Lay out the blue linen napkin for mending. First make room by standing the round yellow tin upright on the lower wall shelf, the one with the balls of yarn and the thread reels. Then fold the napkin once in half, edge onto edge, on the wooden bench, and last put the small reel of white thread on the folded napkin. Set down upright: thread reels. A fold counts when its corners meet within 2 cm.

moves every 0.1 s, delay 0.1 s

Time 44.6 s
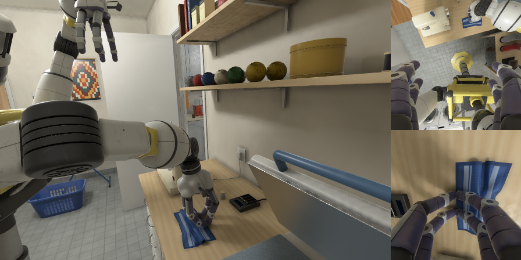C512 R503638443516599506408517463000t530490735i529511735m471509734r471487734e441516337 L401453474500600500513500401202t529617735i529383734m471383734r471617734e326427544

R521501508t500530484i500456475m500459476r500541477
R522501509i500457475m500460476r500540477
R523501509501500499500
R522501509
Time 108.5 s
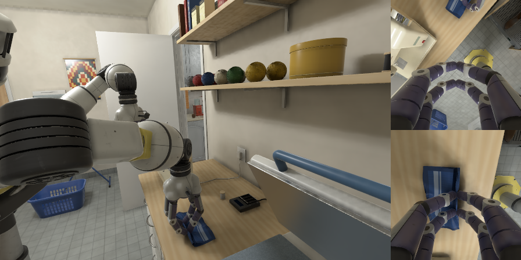C512 R482637431500600500409500458000t529490735i529514735m471512735r471489735e441514327 L422569483500600500455500411000t529512731i529492731m471490730r471510731e361469583

Lt500499499i500505498m500505498r500495498
Lt500505501i500496502m500497502r500504502
Lt500505501i500494502m500495502r500505502
Lt500504501m500496502
Lt500491496i500512494m500513494r500487494
Lt500478491i500530485m500530485r500470485
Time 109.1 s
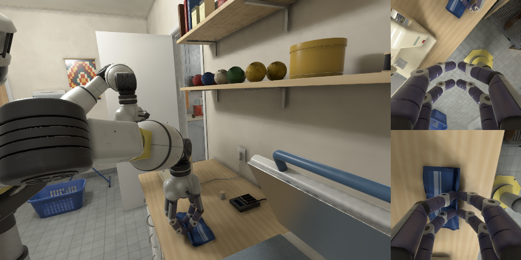C512 R482637431500600500409500458000t529490735i529514735m471512735r471489735e441514327 L422569483500600500455500411005t529517732i529487733m471486732r471514732e361469583

Lt500474488i500536480m500536480r500464480
Lt500482492i500526486m500527486r500473486
Lt500489495i500519491m500519491r500481491
Lt500495497i500511495m500511495r500489495
Lt500501500i500502499m500502499r500498499
Lt500506502i500494503m500495502r500505502
hold
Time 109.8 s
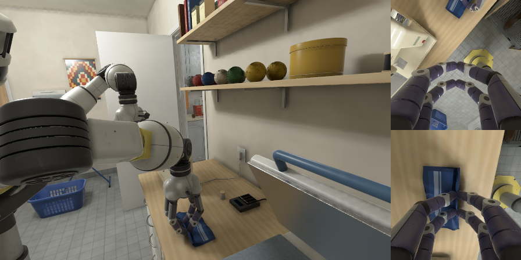C512 R482637431500600500409500458000t529490735i529514735m471512735r471489735e441514327 L422569483500600500455500411000t529513731i529492731m471489731r471510731e361469583

hold
Lt500490496i500514494m500514494r500486494
Lt500478490i500530484m500530485r500470485
Lt500473487i500536479m500536480r500464480
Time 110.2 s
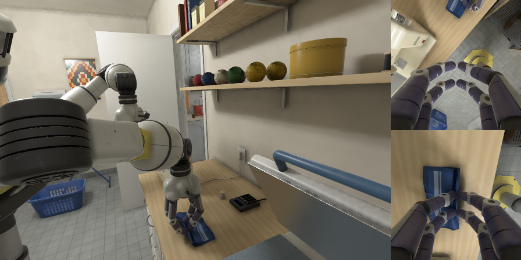C512 R482637431500600500409500458000t529490735i529514735m471512735r471489735e441514327 L422569483500600500455500411000t529515732i529490732m471488731r471511731e361469583

Lt500481492i500527486m500527486r500473486
Lt500488495i500519491m500519491r500481491
Lt500495497i500511495m500511495r500489495
Lt500500499i500502499m500502499r500498499
Lt500506501i500494502m500495502r500505502
Lr500505502
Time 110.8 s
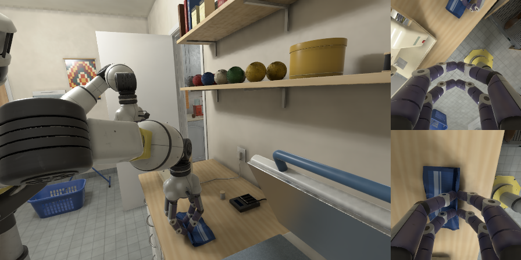C512 R482637431500600500409500458000t529490735i529514735m471512735r471489735e441514327 L422569483500600500455500411000t529514731i529491732m471489731r471511731e361469583

Lt500503501
Lt500490497i500514494m500514494r500486494
Lt500478491i500530485m500530485r500469485
Lt500474488i500536480m500536480r500464480
